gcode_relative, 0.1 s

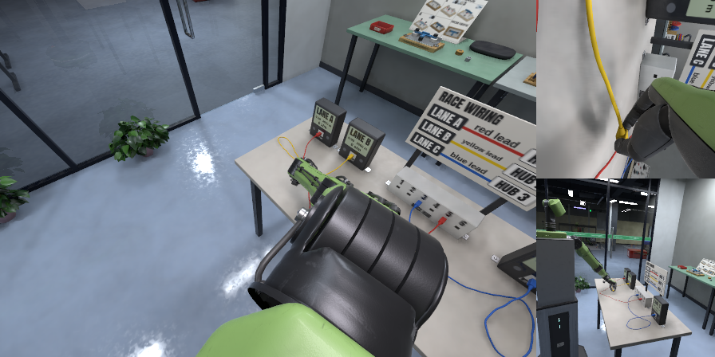R 125 -583 38, -78 36 -50, -39 -92 -6, 2, tips 15 35 124, 16 60 125, 6 44 67, -10 41 59. Base. Head -54 52. Camera 94 -62 769, 36 -50 -78, -81 -58 0

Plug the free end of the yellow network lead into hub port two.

G91 G1 X10.0 Y6.1 Z4.5 A2.9 B0.5 C2.1 S0.0
